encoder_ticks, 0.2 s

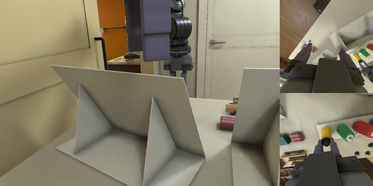R joints 30 93 -101 127 -22 -33 45, 115 -408 134, 0 0 -100, 84 -54 0, 27. L joints 116 -4 -122 117 -49 9 -153, 319 -26 330, 0 0 -100, 0 -100 0, 94. Torso joints 738. Base. Camera 382 242 355, -18 -93 -31, -98 21 -6
2387,3102,898,3497,1794,1675,2559,27,3369,2007,659,3381,1489,2155,303,94,738,0,0,2048

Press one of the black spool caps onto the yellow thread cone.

2387,3103,899,3498,1793,1676,2559,46,3369,2007,658,3381,1490,2154,303,94,738,0,0,2048
